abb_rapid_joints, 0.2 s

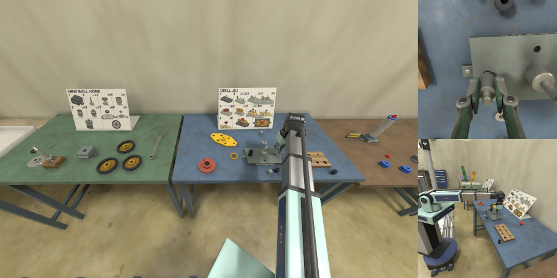R joints -15 97 115 115 0 -97 -20, 712 177 67, 0 0 -100, -57 82 0, 21. Torso joints 574. Base. Camera 22 216 716, 58 40 -71, 56 -83 0
MoveAbsJ [-14.9,96.6,115.1,115.1,0.2,-96.8,-19.6], vmax, fine, tool0;
g_MoveTo 20.8;
Set_torso [574.3];
Set_base [0.0,0.0,0.0];

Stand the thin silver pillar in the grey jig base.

MoveAbsJ [-14.9,96.3,114.9,114.9,0.2,-96.4,-19.6], vmax, fine, tool0;
g_MoveTo 11.4;
